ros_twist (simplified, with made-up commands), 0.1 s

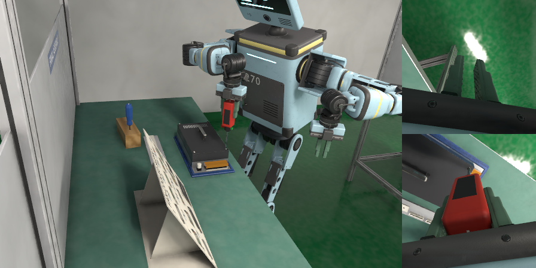R 400 101 248, -1 1 -100, -34 94 1, 42. L 262 451 184, 0 1 -100, -60 80 0, 16. Base. Camera 1329 960 806, -60 -66 -46, -76 65 6

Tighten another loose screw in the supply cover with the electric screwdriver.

right_twist: {linear: {x: 0.001, y: 0.001, z: 0.020}, angular: {x: 0.00, y: 0.01, z: 0.17}}
right_gripper: {position: 0.032}
left_twist: {linear: {x: 0.000, y: 0.000, z: 0.000}, angular: {x: 0.00, y: 0.00, z: 0.00}}
left_gripper: {position: 0.016}
cmd_vel: {linear: {x: 0.000, y: 0.000}, angular: {z: 0.00}}
